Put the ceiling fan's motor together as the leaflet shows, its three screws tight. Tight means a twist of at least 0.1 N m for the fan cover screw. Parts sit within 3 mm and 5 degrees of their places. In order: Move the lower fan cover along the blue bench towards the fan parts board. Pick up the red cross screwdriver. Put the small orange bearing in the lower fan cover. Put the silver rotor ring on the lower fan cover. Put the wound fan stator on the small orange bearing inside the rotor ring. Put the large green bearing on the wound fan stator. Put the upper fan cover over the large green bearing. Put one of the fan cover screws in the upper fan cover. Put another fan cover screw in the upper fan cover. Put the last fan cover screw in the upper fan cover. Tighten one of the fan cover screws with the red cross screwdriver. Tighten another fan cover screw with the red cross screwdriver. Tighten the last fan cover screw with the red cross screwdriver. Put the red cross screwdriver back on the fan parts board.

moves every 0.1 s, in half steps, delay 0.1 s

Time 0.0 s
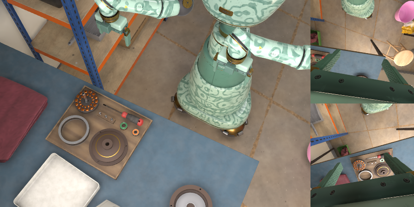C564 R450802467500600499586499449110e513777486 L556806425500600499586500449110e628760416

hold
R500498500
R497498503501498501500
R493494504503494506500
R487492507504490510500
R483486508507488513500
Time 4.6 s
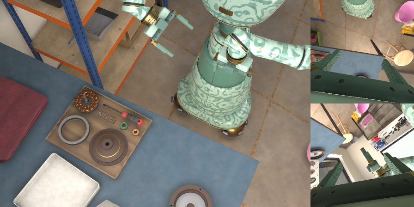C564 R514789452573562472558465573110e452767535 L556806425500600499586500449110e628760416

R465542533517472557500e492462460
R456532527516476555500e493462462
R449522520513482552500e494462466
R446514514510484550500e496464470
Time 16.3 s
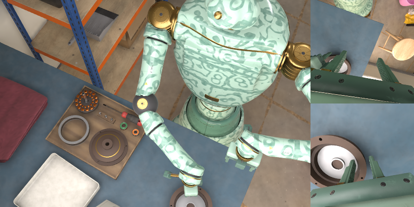C564 R519879341501600501495499600017e480807398 L563841352500600500592500460080e635777346

hold
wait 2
R498478501
R498458504500498500500
R493448513497494500500
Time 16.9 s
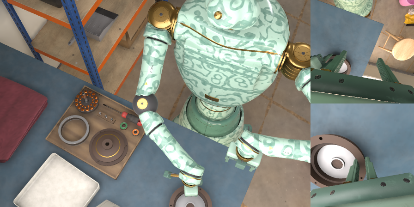C564 R519877341501600502495498600017e478805398 L563841352500600500592500460080e635777346

R485452527497488500500
R473470546497478500500
R462486562500470500500
R454498575500466500500
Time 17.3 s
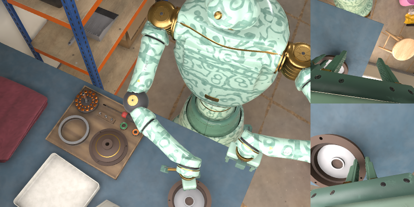C564 R515870348501600501483499598017e465803402 L563841352500600500592500460080e635777346

R453500577498464501500
R454500578497464500500
R456500577500464500500
R456500577500464500500
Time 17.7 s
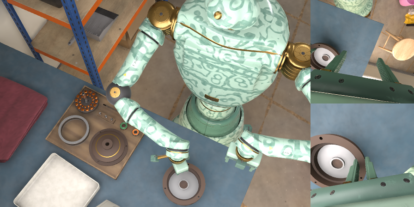C564 R504870366500600502455499589017e450805413 L563841352500600500592500460080e635777346

R457502576499466498500
R463508564499472498500
R474518548500478500500
R485526527498488501500
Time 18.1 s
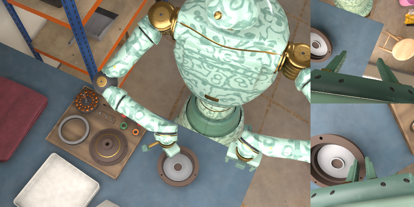C564 R496872378500600502438498579017e441806423 L563841352500600500592500460080e635777346

R496528511497496500500
R500518503
hold
hold
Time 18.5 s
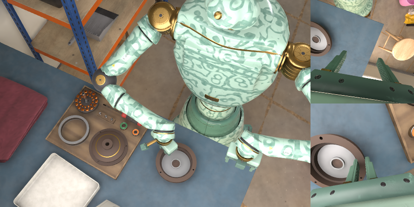C564 R495878381499600503436498577017e441808425 L563841352500600500592500460080e635777346

R503494500496500498500
hold
R500496500498500497500
hold
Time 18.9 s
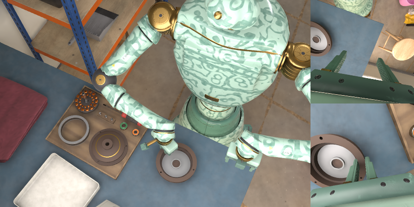C564 R495877381500600502436499577017e441808425 L563841352500600500592500460080e635777346

hold
R505502504
R506506505
R504504505
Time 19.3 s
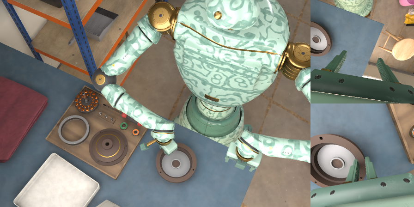C564 R495878381500600502436499577017e441809425 L563841352500600500592500460080e635777346

hold
hold
hold
R501500502501500502519
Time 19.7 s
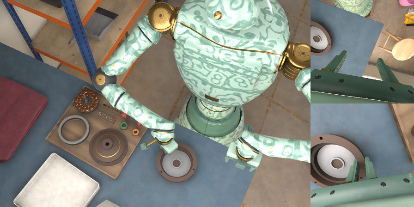C564 R496879381501600501436500577017e441809426 L563841352500600500592500460080e635777346

hold
hold
hold
R498480501
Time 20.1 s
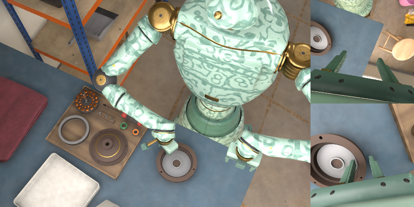C564 R496879381500600502436499577036e441809425 L563841352500600500592500460080e635777346

R497446502
R487426513500510500500 L500498500
R471432528500528500505
R450450543500548500504
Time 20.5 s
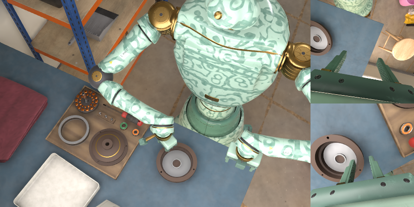C564 R493866384500600501443499582038e436801427 L563841352500600500592500460080e635777346

R437464559500560500500
R430472569502568499500
R425476570502570499500
R424478569503570500505
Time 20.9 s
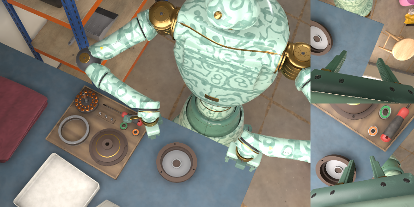C564 R479860397502600500486500599040e425794444 L563841352500600500592500460080e635777346

R422480570501570502500
R425482570501570502500
R425482570502570499500
R443484554502554499500
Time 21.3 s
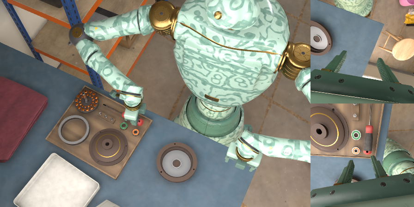C564 R463856411502600500536500593045e420786467 L563841352500600500592500460080e635777346

R472492526501526502500
R495498506501506502505
R500500500
hold
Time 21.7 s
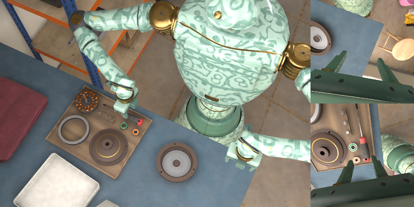C564 R460855414501600500546499589050e420784472 L563841352500600500592500460080e635777346

R498500501500500500497
hold
hold
hold
hold
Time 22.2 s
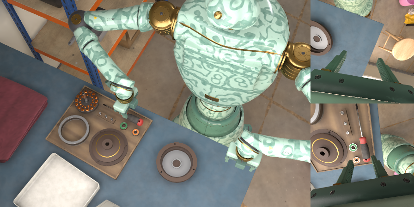C564 R460855414501600500546499589047e420784472 L563841352500600500592500460080e635777346

R503532508500502500500
R504566512500504500500
R504580515500506500500
R503574510
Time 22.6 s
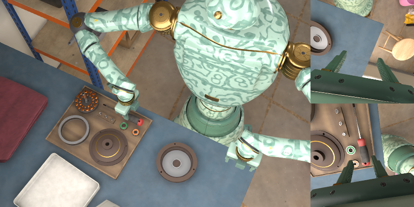C564 R460866416501600500549499587047e420788472 L563841352500600500592500460080e635777346

R502566506
R501556502
R500536500
R500516500
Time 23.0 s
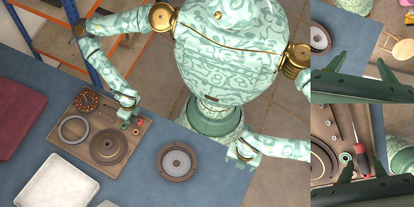C564 R461878416501600500549499587047e422793470 L563841352500600500592500460080e635777346

hold
R501500502500502500500
R500500500500502500460
R500500500500500500460
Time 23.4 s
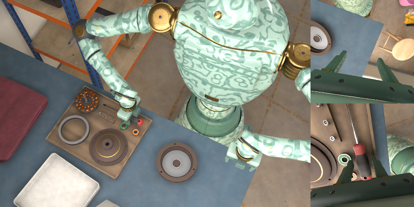C564 R460879417501600500550499587033e422794470 L563841352500600500592500460080e635777346

R500498500500500500468
hold
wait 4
L500462500
L498426501500504500503
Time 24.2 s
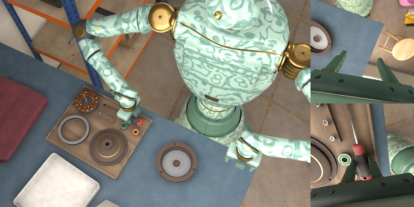C564 R460879416501600500550499587032e422794470 L563838352500600500592500460080e635775346

L492418509500518500500
R503494500 L481432517500538500493
R513470490496498495500 L467450520500568500500
R529442478493498488500 L461464522500592500497
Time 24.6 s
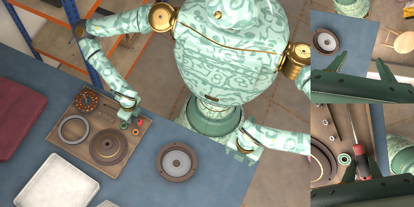C564 R461876416503600499550499587032e421793470 L559824355500600499577500437076e632767345

R552430463487498477500 L457474526502604499500e448510485
R571428451483498468500 L456478529500604500497e445516487
R579430445479496463500 L456480529500604500500e443516488
R585430443478496461500 L456478529500604500497e443514491
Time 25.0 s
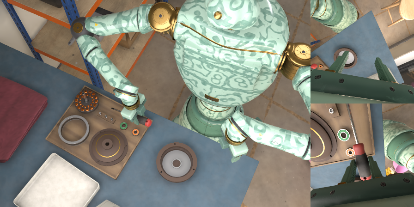C564 R475861406523597488548499588032e421790469 L550819361499600500512500401070e620769342

R586434444478496459500 L456478529500604500500e440516494
R586432441477496457500 L455474527498604501497e439514496
R589436442476496453500 L454476528500604500500e436516499
R592434442474496450500 L454474528500604500497e434516503
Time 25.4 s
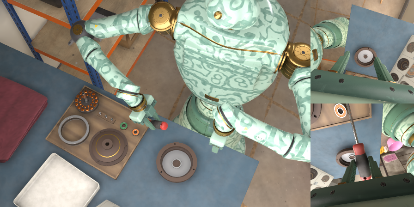C564 R493848394551582475545499589032e421791464 L541814366500600500440500420064e607773341

R592434442471496446500 L455476530500604500500e435516504
R591436445473496445500 L456478531500604500497e436510506
R589440449472496441500 L455476530501604502500e440494508
R582446452470496435500 L454478528500602503500e447480510
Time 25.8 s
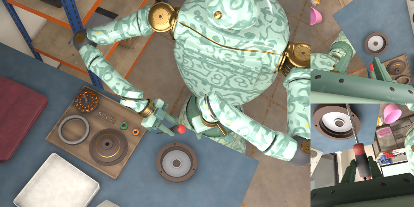C564 R514833382582545464540499592032e424799458 L530808373500600501400500493058e594774342

R574452458468496432500 L460492526498594501500e453492511
R563458464470498435500 L466506521500580500500e461508512
R540474477480500457500 L480510513501548502500e478512507
R515492491491502482500 L494504505500518503503
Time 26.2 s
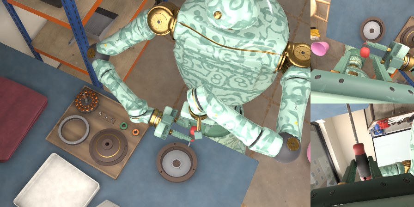C564 R524826376592507462538500593032e435819458 L524809376500600501408500539058e586773344

hold
L500498500500500500495
hold
hold
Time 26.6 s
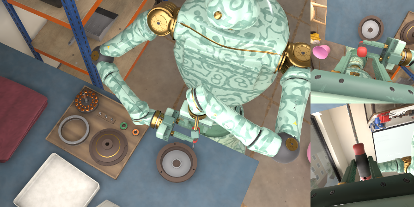C564 R524827376592505461539500592032e435821458 L524809376500600501408500540056e586774344

hold
R500498500 L502540499
L500580497
L500598497e506594508
L499592498e508590514
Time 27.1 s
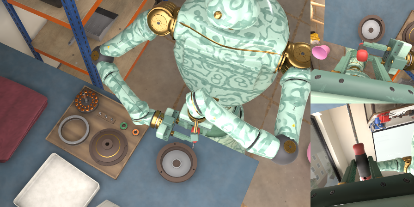C564 R524826376592505461539500592032e435821458 L524820376500600501408500540056e587786345

L500560500e506560511
L501524502
hold
hold
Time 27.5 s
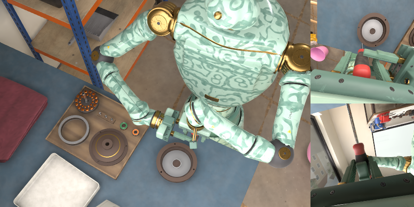C564 R524826376592505461539500592032e435821458 L524830375500600501408500540056e587794346

L500500500500500500460
L500500500500500500460
L501500502500500500460
L500498503500500500490
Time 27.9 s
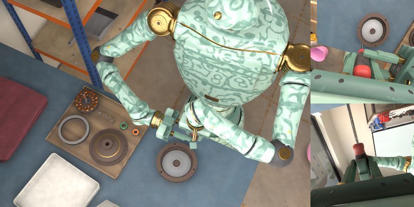C564 R524826376592505461539500592032e435821458 L524830375500600501408500540029e587794346

L500498503500500500490
L500498503500500500490
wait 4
R503500500500500500522
hold
